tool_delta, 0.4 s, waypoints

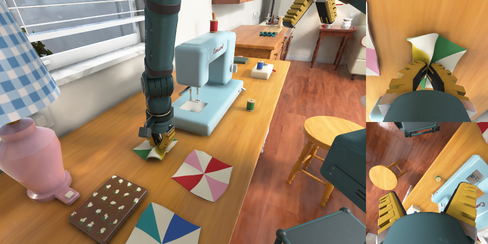R 338 88 603, 0 100 0, -96 0 -28, 87. L -85 381 476, -7 100 4, -89 -9 46, 2. Camera 402, -2 54 84, 100 4 0

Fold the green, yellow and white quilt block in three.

R500499500500500500500 L499510468467500499502
